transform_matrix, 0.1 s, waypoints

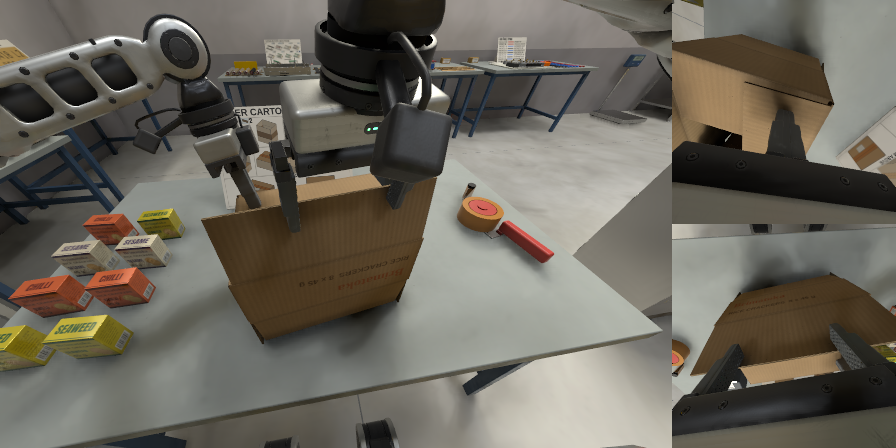R 315 -52 301, 20 4 -98, -20 98 0, 110. L 458 87 222, -10 -20 -98, 98 16 -13, 0. Base. Head -8 42. Camera 122 -12 452, 74 -10 -67, -14 -99 0
right matrix: -0.960 -0.196 0.200 0.315 -0.192 0.981 0.041 -0.052 -0.204 0.001 -0.979 0.301; gripper: 0.110
left matrix: -0.177 0.980 -0.095 0.458 0.968 0.156 -0.196 0.087 -0.177 -0.127 -0.976 0.222; gripper: 0.000
base: 0.000 0.000 0.000
head: -0.139 0.732

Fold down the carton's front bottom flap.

right matrix: -0.972 -0.197 0.130 0.353 -0.195 0.980 0.025 -0.043 -0.132 -0.001 -0.991 0.281
left matrix: -0.180 0.978 -0.102 0.458 0.968 0.157 -0.195 0.089 -0.175 -0.133 -0.975 0.214
head: -0.126 0.731
